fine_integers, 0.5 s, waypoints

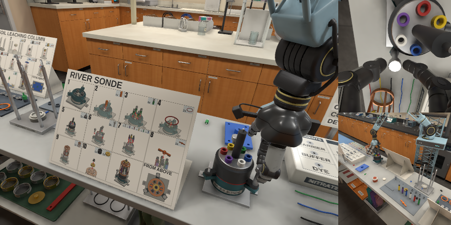R 374 -625 130, 0 0 -100, 97 -25 0, 29, tips 0 -27 176, 30 124 158, 0 25 178, -30 124 157. Base. Camera 3 -413 480, 86 6 -51, 11 -99 6
37390,-62502,12997,-24788,-19288,15,2893,0,-2695,17553,3034,12401,15759,0,2528,17778,-3034,12419,15728,0,0,0

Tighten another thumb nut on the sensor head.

37389,-62496,12991,-24811,-19254,12,566,0,-1542,17284,3034,11766,16278,0,770,17329,-3034,11718,16328,4,-5,0
